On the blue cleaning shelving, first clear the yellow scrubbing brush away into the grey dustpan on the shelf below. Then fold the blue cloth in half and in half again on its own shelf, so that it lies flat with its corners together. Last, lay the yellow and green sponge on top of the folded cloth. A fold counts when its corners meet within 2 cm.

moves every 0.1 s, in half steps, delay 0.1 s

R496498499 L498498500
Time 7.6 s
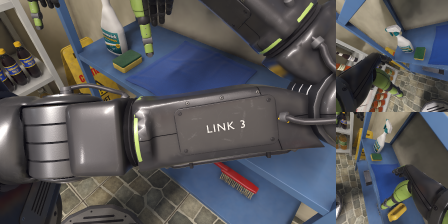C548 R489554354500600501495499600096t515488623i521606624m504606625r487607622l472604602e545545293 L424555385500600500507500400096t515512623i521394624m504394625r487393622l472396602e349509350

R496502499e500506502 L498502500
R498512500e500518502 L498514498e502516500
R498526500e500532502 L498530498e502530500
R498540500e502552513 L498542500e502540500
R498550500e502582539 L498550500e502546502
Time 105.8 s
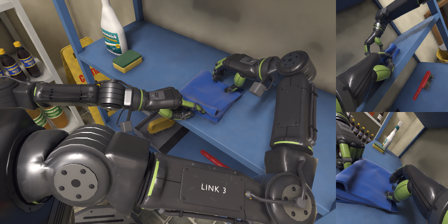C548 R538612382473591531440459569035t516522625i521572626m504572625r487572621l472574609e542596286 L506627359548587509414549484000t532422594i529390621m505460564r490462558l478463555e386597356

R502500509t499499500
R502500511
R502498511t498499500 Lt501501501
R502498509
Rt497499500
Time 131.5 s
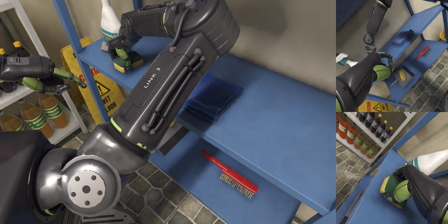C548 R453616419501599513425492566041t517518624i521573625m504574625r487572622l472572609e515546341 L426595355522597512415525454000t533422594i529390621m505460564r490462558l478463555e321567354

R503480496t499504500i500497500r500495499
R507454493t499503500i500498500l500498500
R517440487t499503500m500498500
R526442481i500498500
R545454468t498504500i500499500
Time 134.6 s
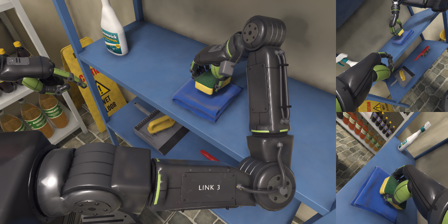C548 R524603373500599514423491563046t516513624i521574626m504573625r487570622l472570609e543606298 L426595354522597512415525454000t533422594i529390621m505460564r490462558l478463555e321568354

hold
R495508505500494500500i500498500
R492520509500488500500t499506500
R494524507500488502500
R497524504500492502500
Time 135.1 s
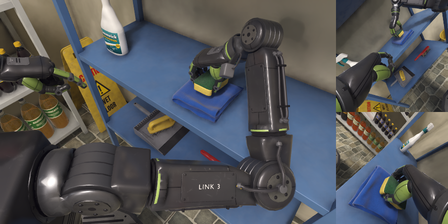C548 R523607375499599514419491558046t516512625i521574626m504573625r487570622l472570609e543607299 L426595354522597512415525454000t533422594i529390621m505460564r490462558l478463555e321568354

R498522502500496500500
R498518502
R496510499
hold
R498498500
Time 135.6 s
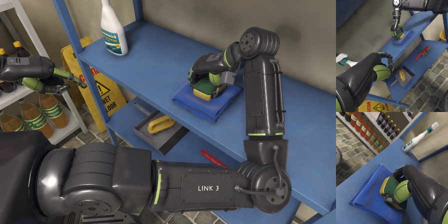C548 R523611375499599514418491556047t516512625i521574626m504573625r487570622l472570609e542609298 L426595354522597512415525454000t533422594i529390621m505460564r490462558l478463555e321568354

hold
Rt499506500i500499500m500499500
Rt499501500i500504500m500504500r500504501l500505501
Rt499494500i500513500m500514500r500514501l500517500
Rt499489499i500519499m500516500r500521500l499524498
Rt499489499i500517499m501517499r501517499l500519497
Ri500509499m500510499r501514498l501509497
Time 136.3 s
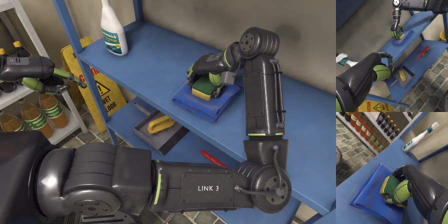C548 R523611375499599514418491557069t516504625i521589626m504587626r487586623l471590609e542609298 L426595354522597512415525454000t533422594i529390621m505460564r490462558l478463555e321568354

Rt500497500m500505500r500506499l501503499
hold
hold
hold
R500470500
R498444498
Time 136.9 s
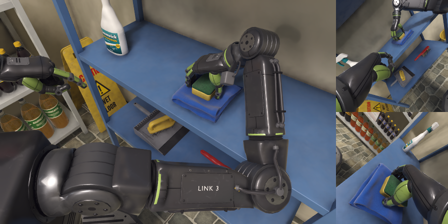C548 R523611375499599514418491557081t515499624i521595625m504595626r487595621l472596607e542609298 L426595354522597512415525454000t533422594i529390621m505460564r490462558l478463555e321568354

R496432489
R494436478500504500500
R489444453502510500500
R482458425502514502500
R480472408502518502500e489548484
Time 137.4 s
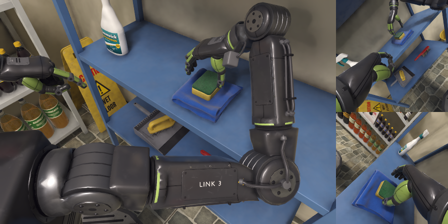C548 R521594367499599515421490560081t515499624i521595625m504595626r487595621l472596607e543606299 L426595354522597512415525454000t533422594i529390621m505460564r490462558l478463555e321568354

R477480402502520502500e491538465
R477484400500520502500e493528456
R478486406500518502500e495518454
R482490425500514502500e496512460
R486492446500510502500e497506473
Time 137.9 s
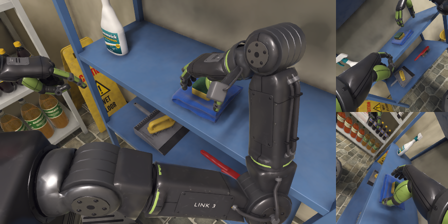C548 R515590342499598518433486573081t515499624i521595625m504595626r487595621l472596607e541614289 L426595354522597512415525454000t533422594i529390621m505460564r490462558l478463555e321568354

R491494472e499500484
hold
hold
hold
hold
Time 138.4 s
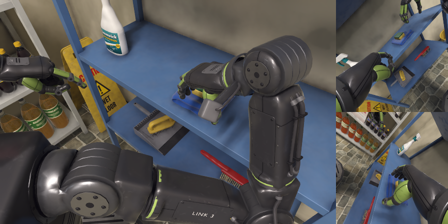C548 R514589336499598518435486575081t515499624i521595625m504595626r487595621l472596607e541614287 L426595354522597512415525454000t533422594i529390621m505460564r490462558l478463555e321568354

hold
hold
hold
hold
hold
